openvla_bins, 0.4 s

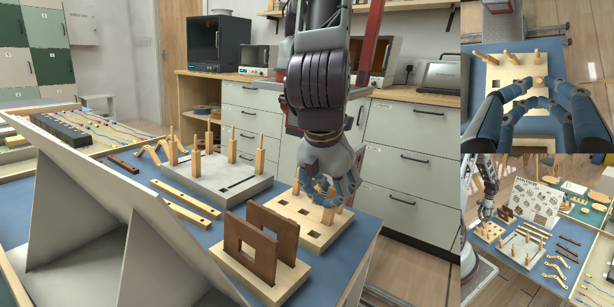R 194 82 528, 28 73 62, 71 27 -65, 12, tips 18 -11 146, 18 16 146, -18 5 143, -18 -5 143. Base. Camera 356, 3 -93 -36

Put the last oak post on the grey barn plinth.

129 112 122 128 128 128 0 128 128 128 128 129 128 128 128 128 128 128 128 128 128 128
